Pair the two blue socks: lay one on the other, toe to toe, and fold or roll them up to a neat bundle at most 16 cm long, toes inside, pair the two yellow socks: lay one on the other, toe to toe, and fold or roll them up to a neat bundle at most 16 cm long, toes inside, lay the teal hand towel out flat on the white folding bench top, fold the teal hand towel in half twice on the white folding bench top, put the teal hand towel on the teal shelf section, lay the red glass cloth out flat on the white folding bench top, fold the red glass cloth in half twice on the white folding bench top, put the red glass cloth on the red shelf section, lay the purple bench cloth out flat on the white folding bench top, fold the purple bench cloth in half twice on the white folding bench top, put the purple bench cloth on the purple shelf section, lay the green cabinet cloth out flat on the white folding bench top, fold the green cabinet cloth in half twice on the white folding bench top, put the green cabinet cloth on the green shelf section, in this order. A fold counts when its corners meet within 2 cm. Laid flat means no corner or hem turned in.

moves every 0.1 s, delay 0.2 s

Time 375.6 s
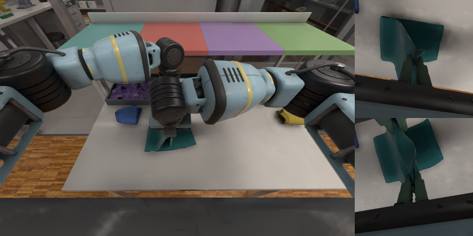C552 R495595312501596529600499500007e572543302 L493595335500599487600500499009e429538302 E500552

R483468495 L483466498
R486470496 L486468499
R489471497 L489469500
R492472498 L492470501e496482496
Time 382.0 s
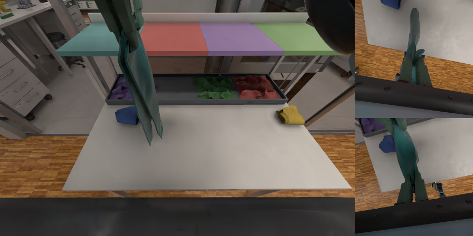C552 R479524310500596529600500500007e549502291 L477523334500599486600499499009e428497289 E500552

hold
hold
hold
R503503499 L503501501
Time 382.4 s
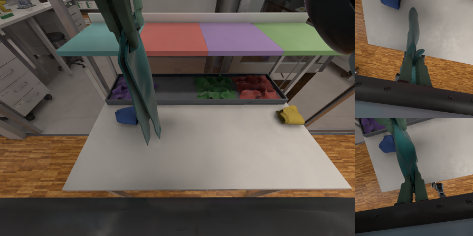C552 R479524310500596529600500500007e549502291 L477523334500599486600499499009e428497289 E500552

R507505499e510498501 L507504501
R513509499e519495500 L513508502502499500500
R518512498e525493499 L518511502
R522516498e530493498 L522515501
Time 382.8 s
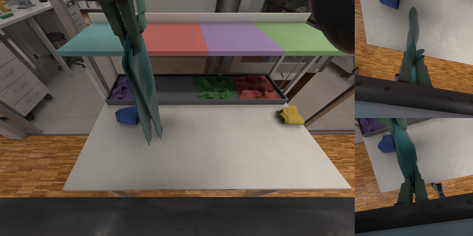C552 R481525310500596529600500500007e551503291 L479525334500599486600499499009e429498289 E500552

R524517498e533492497 L524516502
R525519498499500500500e531498499 L524518502
R524519498 L524518502
R524522498499500500500 L524521502
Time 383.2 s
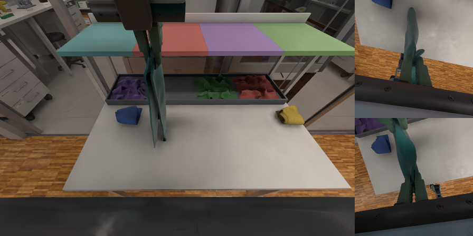C552 R490532310500595530600500500007e563500291 L489532334500599487600500499009e433500291 E500552

R524523499 L525522503
R526529499 L527527503
R528532499 L528531503e518511504
R529534499 L528532503
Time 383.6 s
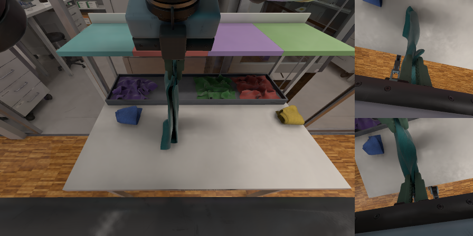C552 R501541310500595530600500499007e575503292 L499541334500599487600500499009e440504293 E500552

R529535498 L528532503
R526533498 L525531502
R522528498 L521526502
R516521498 L515518502
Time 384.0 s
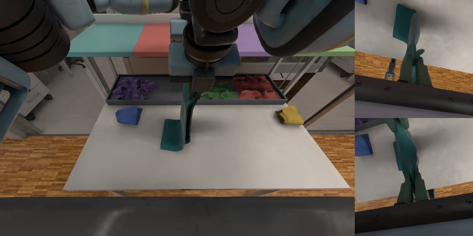C552 R512556310500595530600500499007e587512293 L511556335500599487600500499009e449510296 E500552

R510514498 L510512502
R505507498 L505505502
R502504498
hold
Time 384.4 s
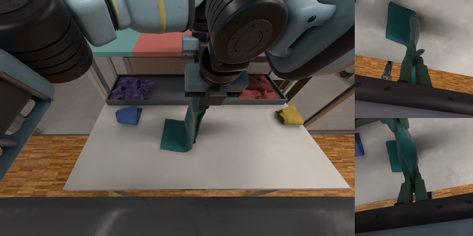C552 R518563310500595530600500499007e595518292 L517563335500599487600500499009e455516297 E500552

hold
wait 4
R499501499 L498499503 B500499500
R497501499 L496499503 B500497500
R496501498 L495499502 B500496500
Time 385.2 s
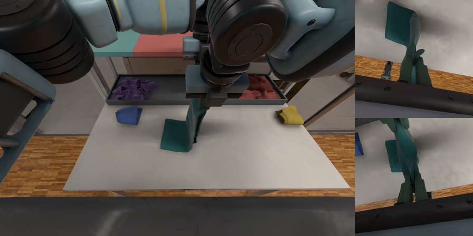C552 R519564310500595530600500499007e595518292 L518564335500599487600500499009e455516297 E500552

R496501498 L495498502 B500495500
R494501498 L493498502 B500494500
R492501499 L491498503 B500493500
R492501499 L490498503 B500491500
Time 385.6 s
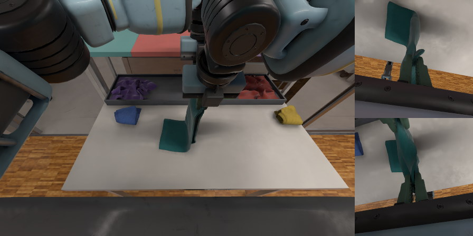C552 R517564310500595530600500499007e593518293 L516564335500599487600500499009e453516297 E500552

R491501498e490496502 L489499502 B500490500
R489501498 L489499502e487494499 B500489500
R488501498 L488498502 B500488500
R487500498 L486497503 B500487500
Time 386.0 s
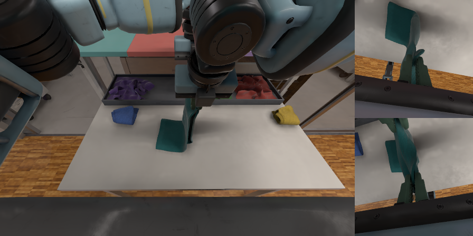C552 R513564310500595530600500499007e589517294 L512564334500599487600500499009e448515297 E500552

R486500499 L485498503 B500487500
R485501499 L484499502 B500486499
R484501498 L483499502 B500485499
R484500498 L484498502 B500484500
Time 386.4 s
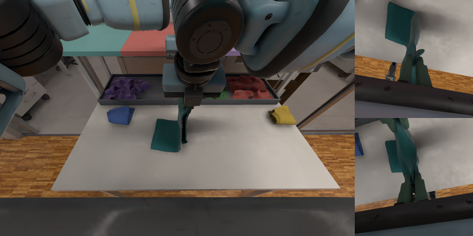C552 R507563310500595530600500499007e584516295 L506563334500599487600500499009e443513297 E500552

R484500498 L484498502 B500484500
R484501498 L483498502 B500484500
R483501498e484496501 L481499502 B500484500
R482501498 L481499502 B500483500
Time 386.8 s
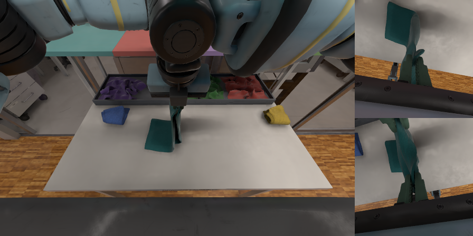C552 R500563310500595530600500499007e577515297 L499563334500599487600500499009e436513297 E500552

R482500498 L482498502e483496497 B500483500
R483500499 L482497502e483495496 B500483500
R483501498 L482498502 B500483500
R482503498 L481501502 B500483500
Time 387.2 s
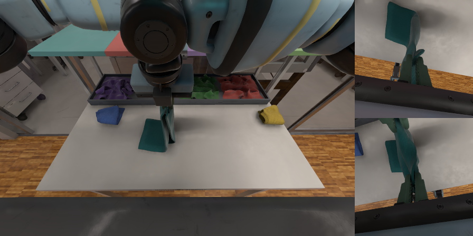C552 R493563310500595530600500499007e570514297 L492563335500599487600500499009e429513297 E500552

R483499499 L482497503 B500484500
R484501498 L483498502 B500484500
R484501498 L483499502 B500484500
R484501498 L484498502 B500485500
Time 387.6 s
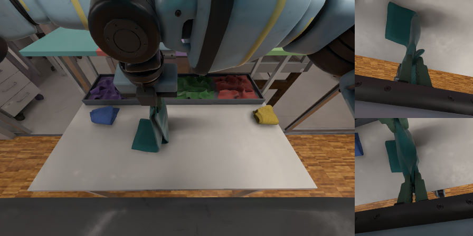C552 R486563310500595530600500499007e562514297 L485563334500599487600500499009e422512296 E500552

R485501498 L485498502 B500486499
R486501498 L485498502 B500486499
R487501498 L486499502 B500487500
R488501498499499500500 L487499502e489496495 B500488500
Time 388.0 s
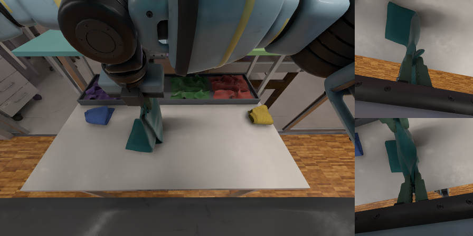C552 R479563310500595530600500499007e556514297 L478563334500599487600500499009e416513295 E500552

R488501498 L488498502 B500489500
R489501498 L489498502 B500490500
R491501498 L490499502 B500491500
R492501498 L491498502 B500492500
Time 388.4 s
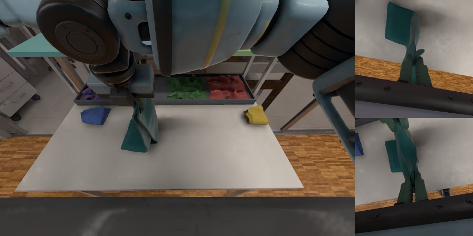C552 R474563310500595530600500500007e551514297 L473563335500599487600500499009e412512294 E500552

R493501498 L493498502 B500494500
R494501498 L494499502 B500495500
R495501498 L495499502 B500496500
R497501498 L496499502 B500497500
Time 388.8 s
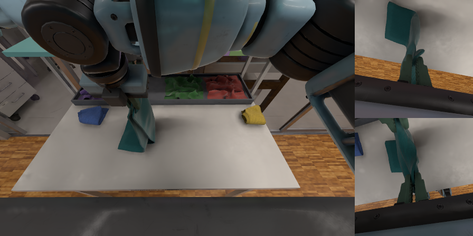C552 R471563310500595530600500500007e548515296 L470563335500599487600500499009e410513293 E500552

L498498502
R499501498
hold
hold
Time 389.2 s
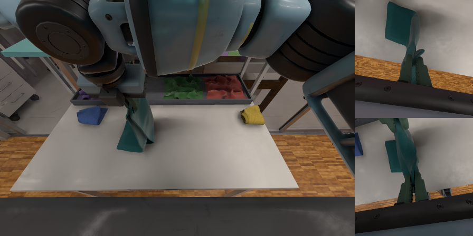C552 R470563310500595530600500500007e547515296 L469563335500599487600500499009e409513292 E500552

hold
hold
R500500500500500500500 L500500500500500500500
hold
hold
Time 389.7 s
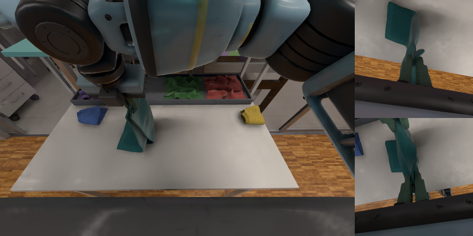C552 R470563310500595530600500500007e547515296 L469563335500599487600500499009e409513292 E500552

hold
hold
hold
hold
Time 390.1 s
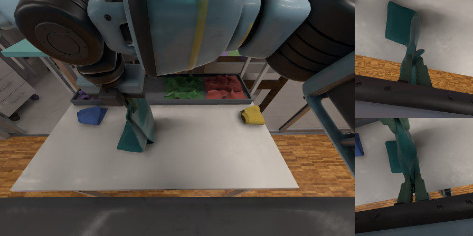C552 R470563310500595530600500500007e547515296 L469563334500599486600500499009e409513293 E500552

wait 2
R503504500 L502502501
R506508500 L505506501
R511513500 L510512501
R515518499 L515518501
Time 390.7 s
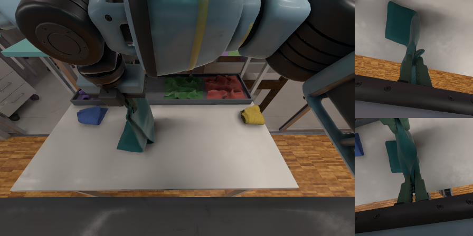C552 R470564310500595530600500500007e547515296 L469564334500599487600500499009e410513293 E500552

R519524499 L519523500
R521528499499500500500 L521526500
R524531499 L524530500
R526533498 L525532501e519512508
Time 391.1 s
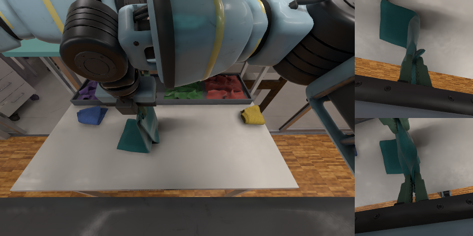C552 R476571310500595530600500500007e553519298 L475571334500599486600500499009e413517295 E500552

R527534498 L526533501
R527532499 L526532501
R526533499 L525533501
R525530500e523513501 L523529502
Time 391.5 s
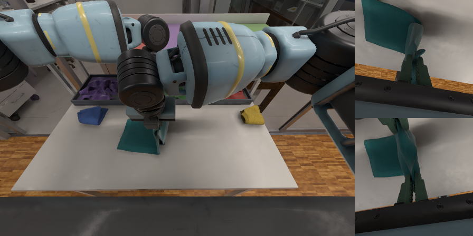C552 R487585310500595530600500499007e563526301 L485585335500599486600500499009e421523299 E500552

R525529500 L523527501e522513505
R525528499 L523526500
R526528499 L525526501
R527529500499499500500 L526528501
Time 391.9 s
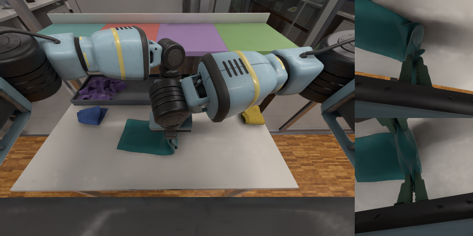C552 R497597310500595530600500500007e573531301 L496598334500599486600500499009e431530302 E500552

R527530499 L527529501
R526529499e522513495 L526528501
R525528499e520511494 L524526501
R522525499 L521524501
